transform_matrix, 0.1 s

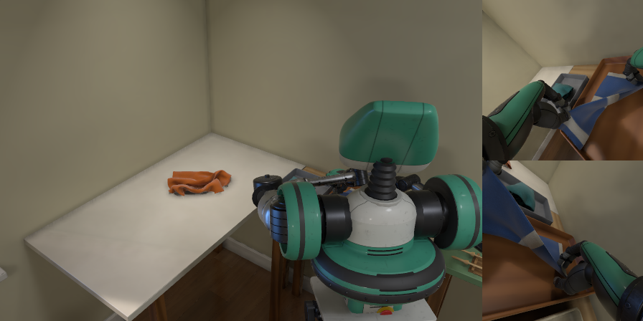R 588 -246 35, 22 8 -97, 91 33 24, 26, tips 15 27 125, 24 67 125, 6 68 125, -10 40 66, -21 39 59. L 528 -69 127, 24 6 -97, -94 -24 -24, 0, tips 16 -37 125, 24 -49 125, 8 -50 126, -10 -43 56, -22 -42 51. Base. Camera -786 408 1072, 85 -7 -51, -8 -100 0
right matrix: -0.344 0.912 0.223 0.588 0.939 0.335 0.079 -0.246 -0.002 0.237 -0.972 0.035; gripper: 0.026; thumb: 0.015 0.027 0.125; index: 0.024 0.067 0.125; middle: 0.006 0.068 0.125; ring: -0.010 0.040 0.066; little: -0.021 0.039 0.059
left matrix: 0.245 -0.940 0.236 0.528 -0.969 -0.239 0.055 -0.069 0.004 -0.243 -0.970 0.127; gripper: 0.000; thumb: 0.016 -0.037 0.125; index: 0.024 -0.049 0.125; middle: 0.008 -0.050 0.126; ring: -0.010 -0.043 0.056; little: -0.022 -0.042 0.051
base: 0.000 0.000 0.000

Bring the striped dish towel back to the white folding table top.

right matrix: -0.337 0.914 0.224 0.588 0.941 0.328 0.077 -0.244 -0.003 0.237 -0.972 0.032; gripper: 0.016; thumb: 0.015 0.034 0.124; index: 0.024 0.063 0.125; middle: 0.006 0.063 0.125; little: -0.020 0.039 0.059
left matrix: 0.245 -0.940 0.236 0.528 -0.969 -0.239 0.055 -0.069 0.004 -0.242 -0.970 0.127; thumb: 0.017 -0.057 0.117; index: 0.021 -0.040 0.121; middle: 0.006 -0.040 0.120; little: -0.021 -0.042 0.051
